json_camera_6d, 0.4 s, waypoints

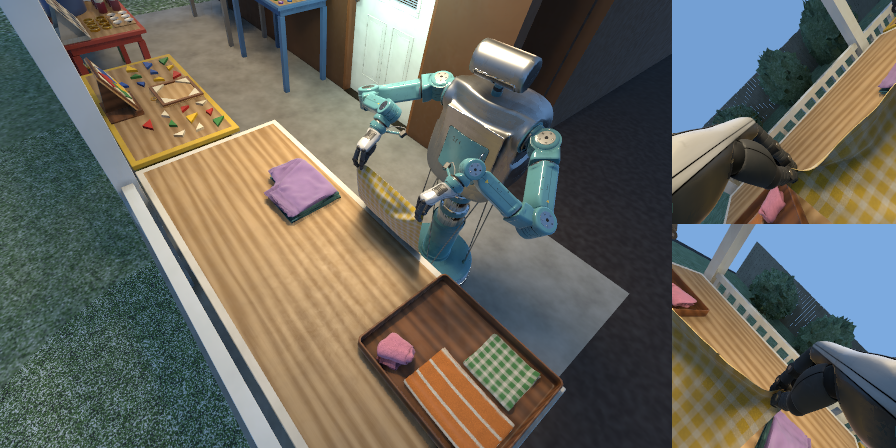R 94 -222 1322, -22 75 62, -66 35 -66, 0, tips 14 39 125, 23 49 125, 4 48 125. L 279 -27 1171, -27 71 65, 83 -17 53, 0, tips 14 -40 125, 21 -49 125, 4 -49 126. Base. Camera 1970, 4 -64 -77
{"right": {"position": [0.094, -0.222, 1.322], "rotation": [0.714, 0.558, -0.423, -0.664, 0.347, -0.662], "gripper": 0.000, "thumb": [0.014, 0.039, 0.125], "index": [0.023, 0.049, 0.125], "middle": [0.004, 0.048, 0.125]}, "left": {"position": [0.279, -0.027, 1.171], "rotation": [-0.482, -0.683, 0.548, 0.834, -0.166, 0.526], "gripper": 0.000, "thumb": [0.014, -0.040, 0.125], "index": [0.021, -0.049, 0.125], "middle": [0.004, -0.049, 0.126]}, "base": [0.000, 0.000, 0.000]}

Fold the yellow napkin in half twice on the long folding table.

{"right": {"position": [0.058, -0.184, 1.329], "rotation": [0.714, 0.556, -0.426, -0.658, 0.326, -0.679], "gripper": 0.000, "thumb": [0.017, 0.057, 0.118], "index": [0.020, 0.038, 0.120], "middle": [0.004, 0.044, 0.123]}, "left": {"position": [0.244, 0.012, 1.178], "rotation": [-0.481, -0.685, 0.547, 0.828, -0.151, 0.539], "gripper": 0.000, "thumb": [0.017, -0.058, 0.119], "index": [0.019, -0.038, 0.120], "middle": [0.005, -0.041, 0.122]}, "base": [0.000, 0.000, 0.000]}
